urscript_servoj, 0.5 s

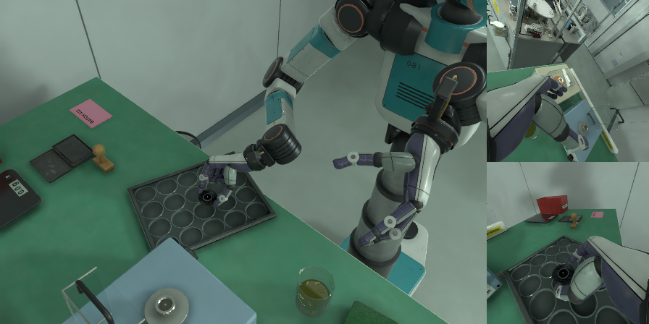R joints -3 38 -25 128 -24 -92 134, 433 -299 56, 70 4 -72, 8 -100 2, 22, tips 15 15 122, 15 71 123, 7 32 70, -8 29 64, -17 31 56. L joints 129 43 -113 143 49 -80 -154, 466 73 384, 72 -62 -32, -46 -77 44, 93, tips 15 10 122, 21 -103 119, 4 -105 123, -13 -106 119, -28 -101 98. Torso joints 480. Camera 848 218 866, -50 -47 -73, -68 73 -1
servoj([-0.0571, 0.6595, -0.4353, 2.2315, -0.4108, -1.6144, 2.3323]) # right
rq_move(196) # right
set_thumb([0.015, 0.015, 0.122]) # right
set_index([0.015, 0.071, 0.123]) # right
set_middle([0.007, 0.032, 0.070]) # right
set_ring([-0.008, 0.029, 0.064]) # right
set_little([-0.017, 0.031, 0.056]) # right
servoj([2.2442, 0.7590, -1.9801, 2.5038, 0.8555, -1.3991, -2.6870]) # left
rq_move(0) # left
set_thumb([0.015, 0.010, 0.122]) # left
set_index([0.021, -0.103, 0.119]) # left
set_middle([0.004, -0.105, 0.123]) # left
set_ring([-0.013, -0.106, 0.119]) # left
set_little([-0.028, -0.101, 0.098]) # left
set_torso([0.480])

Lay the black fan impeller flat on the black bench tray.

servoj([-0.0645, 0.6557, -0.4370, 2.1966, -0.4185, -1.5827, 2.3519]) # right
rq_move(238) # right
set_thumb([0.016, 0.023, 0.121]) # right
set_index([0.016, 0.062, 0.122]) # right
set_ring([-0.008, 0.029, 0.063]) # right
set_little([-0.017, 0.031, 0.057]) # right
servoj([2.2424, 0.7577, -1.9813, 2.5034, 0.8538, -1.3995, -2.6859]) # left
